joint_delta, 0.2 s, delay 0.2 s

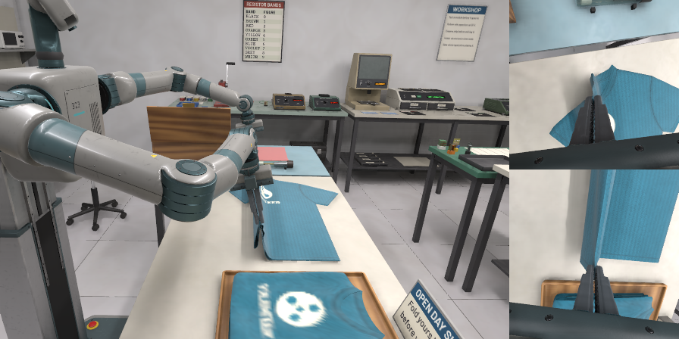R joints 76 20 -84 100 65 -91 -12, 632 -33 149, 22 0 -98, 98 0 22, 4. L joints 100 70 -117 81 94 -60 -79, 630 610 149, 22 0 -98, 98 0 22, 4. Torso joints 771. Base. Camera 590 -935 651, 2 94 -35, 100 -1 3

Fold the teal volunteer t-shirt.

R537492513464487504468497 L515477530463503502488497 B500500500
